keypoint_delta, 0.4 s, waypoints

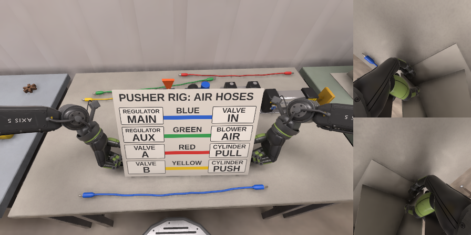R 220 546 265, -88 45 -14, 47 86 -22, 29, tips 15 25 125, 23 69 125, 6 69 125, -10 40 66, -22 39 59. L -155 553 256, 88 46 -10, 47 -85 24, 29, tips 15 -25 125, 23 -69 125, 6 -69 125, -10 -40 66, -21 -39 59. Base. Camera 600, 0 79 61, 100 0 0

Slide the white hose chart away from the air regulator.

R500500477499496499503504497t500500500i500500500m500500500r500500500l501500499 L501499475502497500498505498t500500500i500500500m500500500r500500500l500500500 B500500500
